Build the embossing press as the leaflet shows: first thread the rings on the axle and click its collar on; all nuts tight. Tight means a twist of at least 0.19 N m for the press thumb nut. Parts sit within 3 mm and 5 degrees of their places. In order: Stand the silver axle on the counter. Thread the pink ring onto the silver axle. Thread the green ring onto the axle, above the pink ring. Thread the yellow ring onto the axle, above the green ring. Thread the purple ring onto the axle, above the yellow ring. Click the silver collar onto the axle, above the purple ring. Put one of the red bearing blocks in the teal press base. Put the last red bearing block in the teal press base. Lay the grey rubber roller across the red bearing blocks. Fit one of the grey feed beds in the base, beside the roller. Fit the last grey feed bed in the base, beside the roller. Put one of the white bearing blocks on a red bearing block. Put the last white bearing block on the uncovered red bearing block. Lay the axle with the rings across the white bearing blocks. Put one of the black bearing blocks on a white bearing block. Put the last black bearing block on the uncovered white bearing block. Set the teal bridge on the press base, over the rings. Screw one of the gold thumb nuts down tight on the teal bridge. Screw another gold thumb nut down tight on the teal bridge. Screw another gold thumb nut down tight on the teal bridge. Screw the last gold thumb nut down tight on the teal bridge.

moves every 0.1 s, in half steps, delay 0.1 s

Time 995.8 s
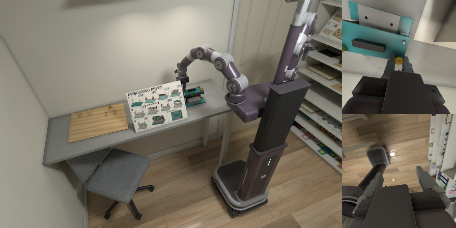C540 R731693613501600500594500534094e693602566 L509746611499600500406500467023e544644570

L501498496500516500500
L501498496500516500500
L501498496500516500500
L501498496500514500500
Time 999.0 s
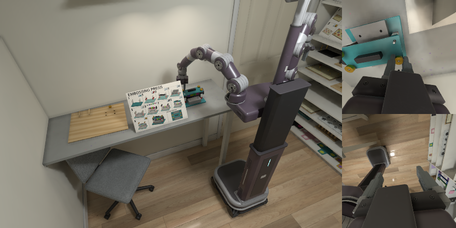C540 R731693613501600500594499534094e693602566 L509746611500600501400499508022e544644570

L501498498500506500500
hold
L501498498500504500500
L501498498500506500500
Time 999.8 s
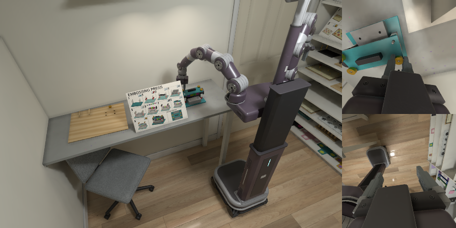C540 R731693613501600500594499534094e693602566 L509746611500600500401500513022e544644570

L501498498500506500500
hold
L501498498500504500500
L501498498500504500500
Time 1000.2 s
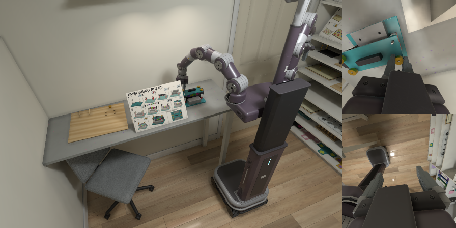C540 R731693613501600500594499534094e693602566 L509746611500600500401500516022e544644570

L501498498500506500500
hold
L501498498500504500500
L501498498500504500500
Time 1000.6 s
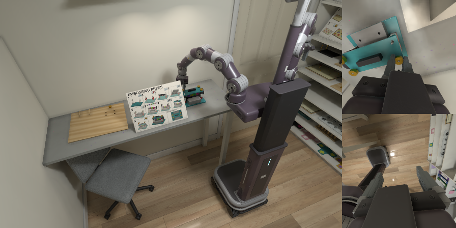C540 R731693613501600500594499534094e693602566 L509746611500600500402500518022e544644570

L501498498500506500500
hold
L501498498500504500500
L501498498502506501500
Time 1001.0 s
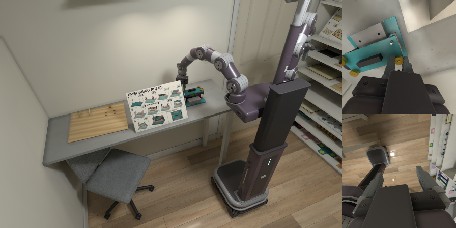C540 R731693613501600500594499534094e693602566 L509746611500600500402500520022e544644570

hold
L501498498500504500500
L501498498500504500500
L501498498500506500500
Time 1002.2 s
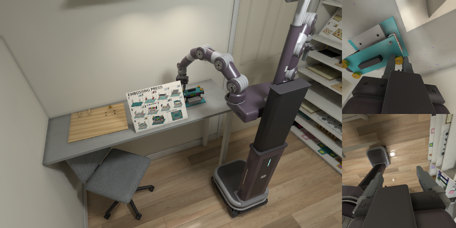C540 R731693613501600500594499534094e693602566 L509746611500600500404500527022e544644570

hold
L501498498502504501500
L501498498502506501500
hold
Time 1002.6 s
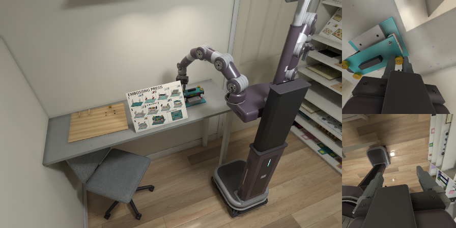C540 R731693613501600500594499534094e693602566 L509746611500600501404500529022e544644570

L501498498500500500500
hold
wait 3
L501498498500500500518
hold
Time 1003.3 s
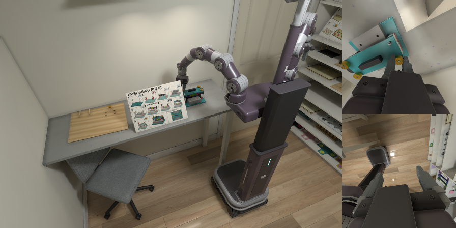C540 R731693613501600500594499534094e693602566 L509746611500600501404500529034e544644570

hold
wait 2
L501494498
L501490498
L501484498
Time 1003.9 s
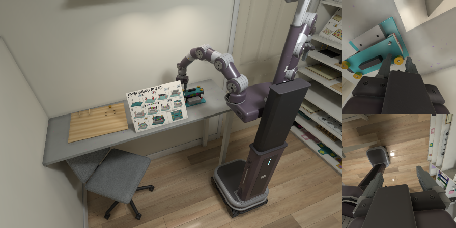C540 R731693613501600500594499534094e693602566 L509745611500600500404500529040e544644570

L501476496
L501470496
L501466498
L506470500500506500500
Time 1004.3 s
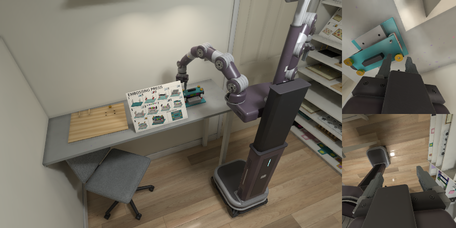C540 R731693613501600500594499534094e693602566 L509740610500600501404500529040e545640569

L515480501500514500504
L523482499500524500500
L529480501500532500500
L534476500500534500500
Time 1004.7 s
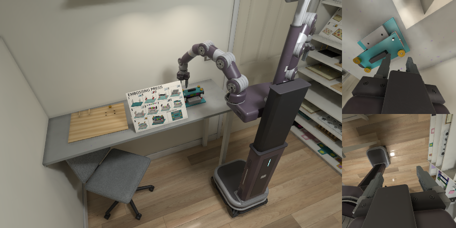C540 R731693613501600500594499534094e693602566 L512735611500600501409499542044e549636568

L534476500500536500500
L532476500498536499500
L532478498498536499500
L530480493500536500500
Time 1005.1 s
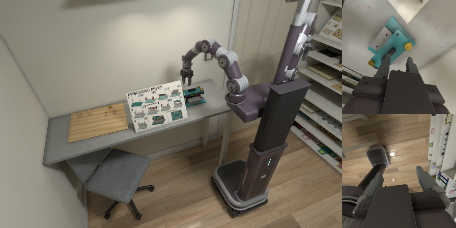C540 R731693613501600500594499534094e693602566 L520731612499600500424499565044e554630567

L526482485500534500500
L523482482500534500500
L521484482497536501500
L518488478497536501500
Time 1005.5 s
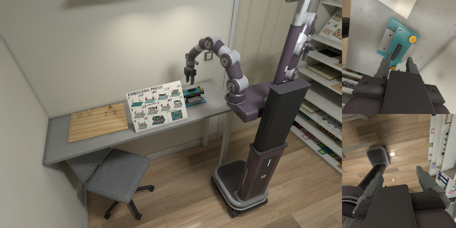C540 R731693613501600500594499534094e693602566 L525727609499600501445499583044e558625564

L515490473499536502500
L514490471499536502500
L514488469499534504504
L515490467499534504500
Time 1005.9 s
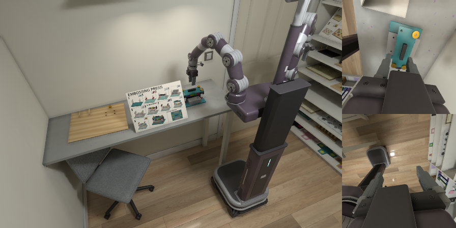C540 R731693613501600500594500534094e693602566 L529725604497600500470499595044e561621560

L512490468499536502497
L512490468497536501500
L512490468497534503500
L511492468499534504500
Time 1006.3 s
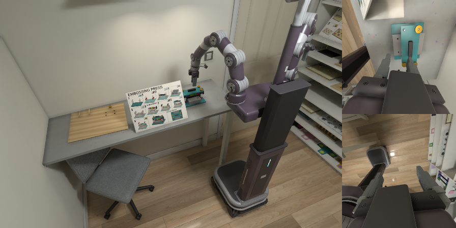C540 R731693613501600500594500534094e693602566 L532723597494600501497499600045e564617555

L509492467499536502500
L511492461499536502500
L513492454501534503500
L510492449501534504500
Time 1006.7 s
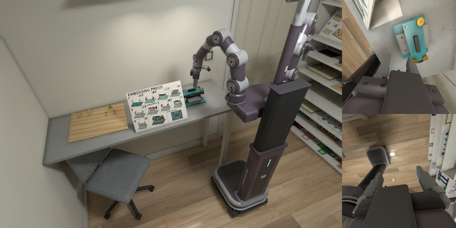C540 R731693613501600500594500534094e693602566 L534721589492600503524499597045e567613549

L509492448501534504500
L509494446501536503500
L507494446501536503500
L505494445501534503500
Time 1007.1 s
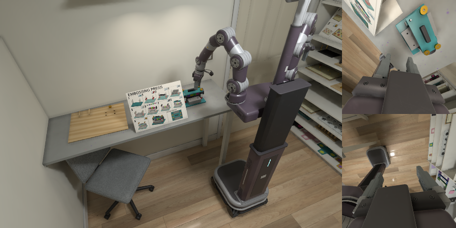C540 R731693613500600500594500534094e693602566 L536720578491599507550498587045e571609540

L507496446501534504500
L507496447501536504500
L507496447501536503500e512486470
Re501498503 L509496448501536503500e509484473
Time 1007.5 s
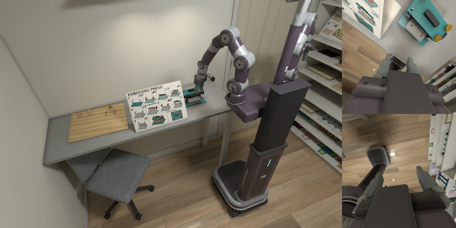C540 R731693613500600500594500534094e693602566 L538719567490599512571499570045e574606532

L507498447501534504500e509486473
Re500502500 L505498458501528504500e509490480
L503498472501518503500e504496487
Re498504499 L501500484500510500500e500498494
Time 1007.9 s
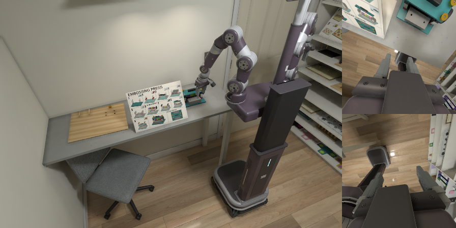C540 R731693613500600500594500534094e693602566 L539718557491598516586500552045e576604527

L500500494
hold
hold
hold
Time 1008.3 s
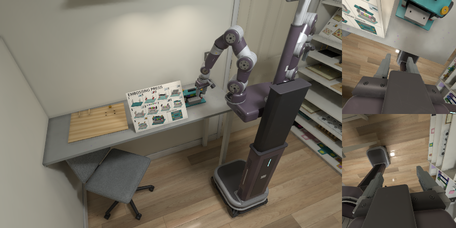C540 R731693613500600500594500534094e693602566 L539719555491598516587500549045e576603527

hold
hold
L496500499
hold
hold
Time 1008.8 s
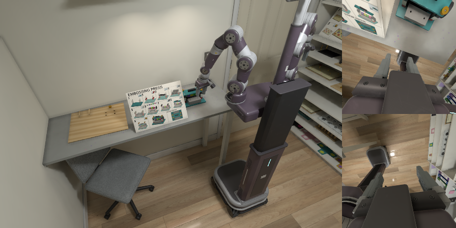C540 R731693613500600500594500534094e693602566 L539719555491598516587500549045e576603527

L501500498
B500502500
B501507500
B501513500
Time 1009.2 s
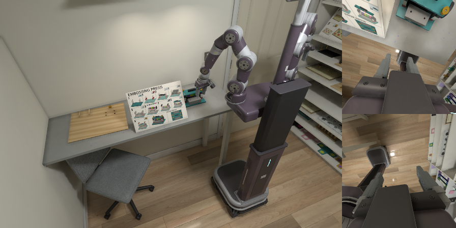C540 R731693613500600500594500534094e691602566 L539719555491598515587500549045e574603527

B502519500
B503526500
B503532500
B503537500
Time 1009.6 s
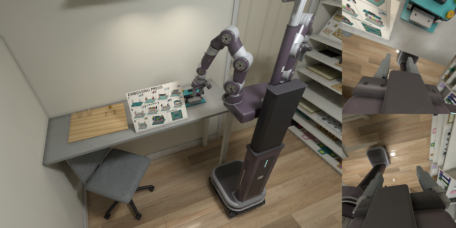C540 R722693611500600500594500534094e681602563 L529719553491598516587500549045e563604524

B504542500
B505548500
B505552500
B506556500
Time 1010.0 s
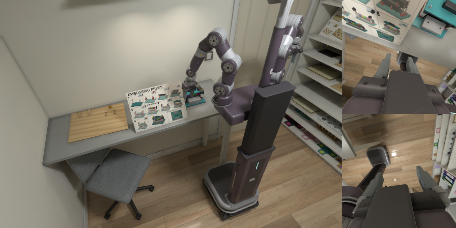C540 R703693606500600500594500534094e661602558 L511718548491598516587500549045e544603519

B506560500
B506564500
B507566500
B507568501
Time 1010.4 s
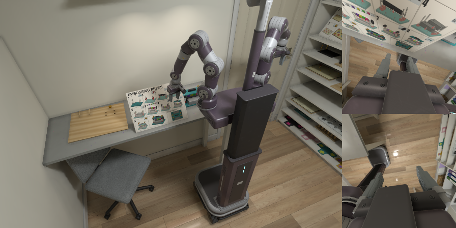C540 R676693599500600500594500534094e634602551 L484719542491598515587500549045e517603512

B507570501
B507571500
B507571500
B507572500
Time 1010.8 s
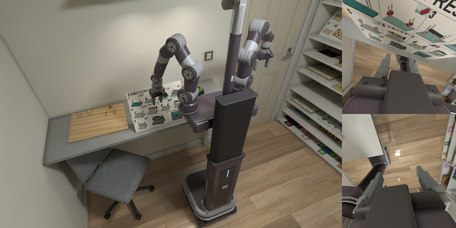C540 R646693592500600500594500534094e603602544 L453719534491598516587500549045e486603505

B507572500
B507570500
B507568500
B507566500
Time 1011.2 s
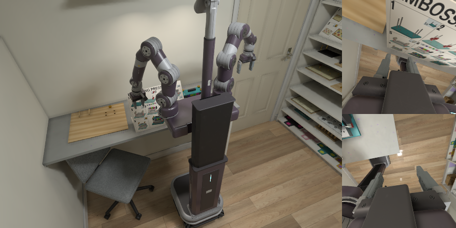C540 R615693584501600500594499534094e573602536 L423719526491598516587500549045e456603497

B506563500
B506561500
B506556500
B505552500
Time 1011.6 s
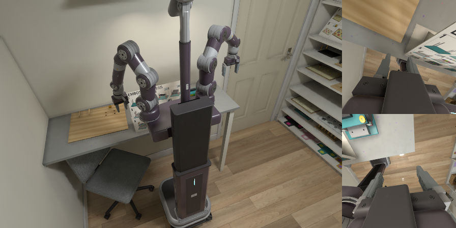C540 R588693577501600500594499534094e547602530 L396719520491598516587500549045e430603491

B504548500
B504543500
B504537501
B503532500
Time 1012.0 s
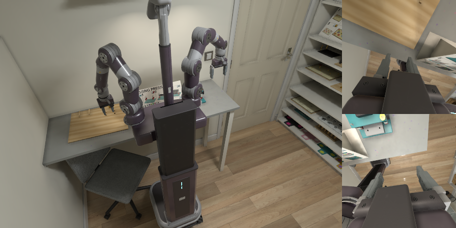C540 R568693572501600500594499534094e528602525 L376719514492598516587500549045e411603486

B503526500
B502520500
B501514500
B501508500
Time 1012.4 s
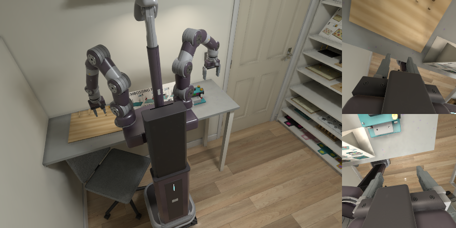C540 R557693570501600500594499534094e519602523 L365719512492598516587500549045e402603483

hold
hold
hold
hold
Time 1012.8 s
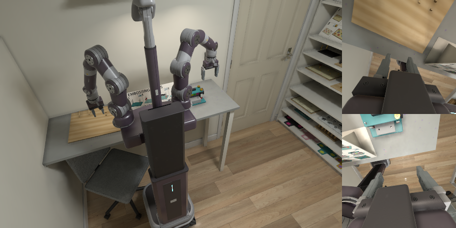C540 R557693570501600500594499534094e518602523 L364719512491598516587500549045e401603483

hold
hold
L495508515
Re500502500 L494514536e468504532
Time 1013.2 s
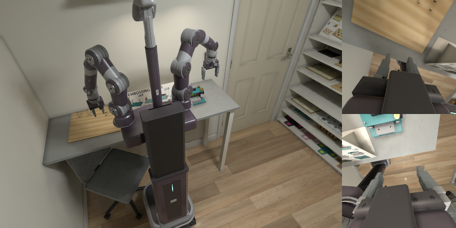C540 R556693570500600500594499534094e518602523 L364719512491598516587500550045e400604485

L493520554
L488526568
L489528572
L491526573
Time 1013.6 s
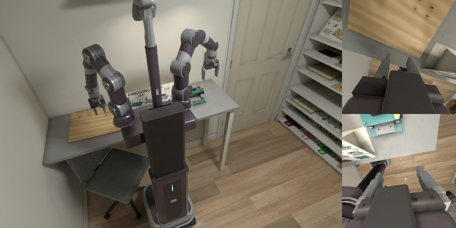C540 R557693570500600500594500534094e518603523 L362724525491599515587500550045e392607496

L491526573
L491526573
L491524573
L491524573
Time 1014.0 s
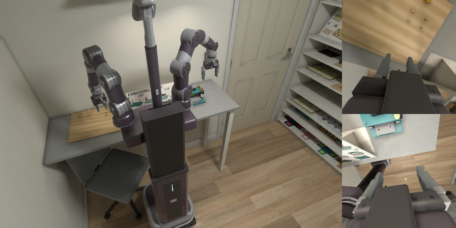C540 R557693570500600500594499534094e518603523 L360731540491599515587500550045e387614508

L491526573
L491528573
L491528573
L491528573
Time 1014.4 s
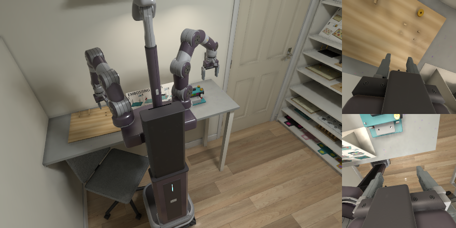C540 R556693570500600500594499534094e518603523 L358737557491599515587500550045e384622520

L489526572
L489526570
L490530568
L490534568
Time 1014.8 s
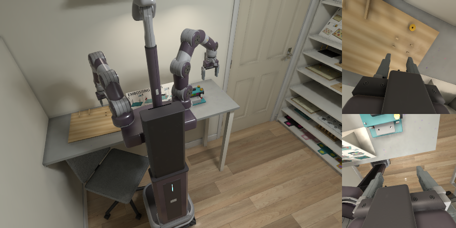C540 R556693570500600500594500534094e518603523 L356743573492599515587500550045e382633530

L490542562
L491548558
L491552554
L492552550
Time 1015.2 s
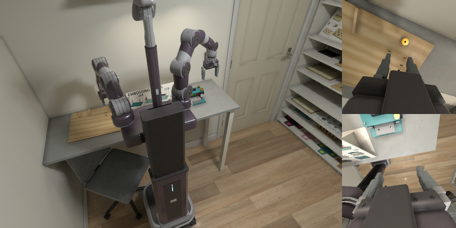C540 R557693570500600500594500534094e518603523 L353753586492599515587500550045e381647538

L494540536
L498524520
L497508509
L499500502
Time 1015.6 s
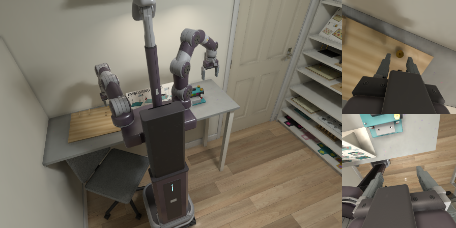C540 R556693570500600500594500534094e518603523 L352761594492599515587500550045e380655541

L501498498500500500500
hold
hold
hold
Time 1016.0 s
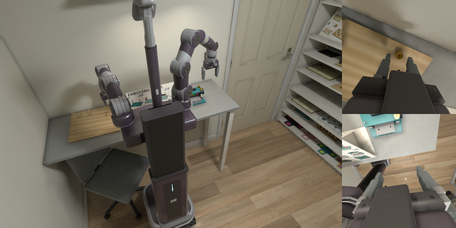C540 R557693570500600500594500534094e518603523 L352761594491599515587500550045e380656541

hold
L499502497499502497500
L499506497495502496500
L500508500495500496500
